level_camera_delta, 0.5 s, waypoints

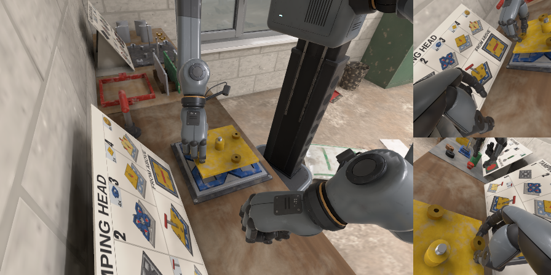R -10 465 450, 1 100 0, -3 0 -100, 10, tips 14 27 123, 25 64 124, 6 44 71, -13 40 63. L 115 410 203, 0 100 0, 97 0 -24, 24, tips 17 -19 124, 26 -74 125, 6 -44 75, -13 -41 66. Camera 1324, 2 66 75, 100 -2 0

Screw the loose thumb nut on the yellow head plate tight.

R502499502500617501490t507518495i499487495m500500494r500501495 L501500499500500500501t500500500i500500500m500500500r500500500
